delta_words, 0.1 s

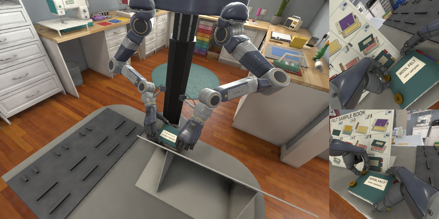R 37 571 447, 62 72 -31, -38 -7 -92, 96, tips 19 -8 124, 21 112 120, 1 102 124, -14 114 118, -28 111 98. L 118 555 365, 0 100 0, 62 0 78, 16, tips 17 -29 125, 24 -63 127, 6 -57 125, -10 -40 65, -22 -39 59. Base. Camera 597, 5 69 73, 100 -7 0

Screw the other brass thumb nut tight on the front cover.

R right 0 tipaway 0 close 11t498508502i500501499m501491501r501500500l500500500 L left 2 down 2 away 2 tipaway 1 cw 18 close 15t498495500i500505499m501499501r500500502l501500501 B500500500
